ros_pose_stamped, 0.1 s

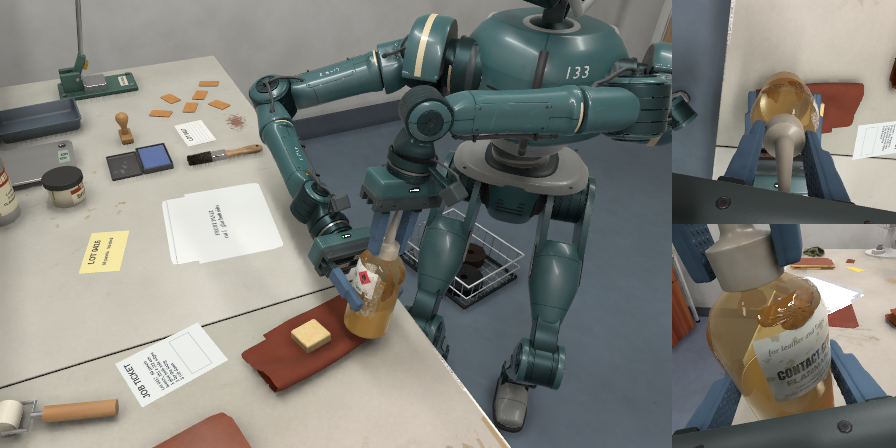R 532 -163 861, 59 76 -27, 81 -55 20, 73. L 513 -155 953, 16 -13 -98, 69 -69 21, 35. Camera 1182 9 1508, -75 -28 -60, -35 94 1
right_pose: {position: {x: 0.5319, y: -0.1629, z: 0.8611}, orientation: {x: -0.673, y: -0.426, z: -0.569, w: 0.208}}
right_gripper: {position: 0.0725}
left_pose: {position: {x: 0.5130, y: -0.1552, z: 0.9527}, orientation: {x: 0.918, y: 0.382, z: 0.049, w: 0.093}}
left_gripper: {position: 0.0345}

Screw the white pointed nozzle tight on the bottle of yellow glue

right_pose: {position: {x: 0.5314, y: -0.1640, z: 0.8613}, orientation: {x: -0.673, y: -0.426, z: -0.569, w: 0.208}}
right_gripper: {position: 0.0600}
left_pose: {position: {x: 0.5144, y: -0.1536, z: 0.9537}, orientation: {x: 0.982, y: 0.160, z: 0.071, w: 0.077}}
left_gripper: {position: 0.0204}
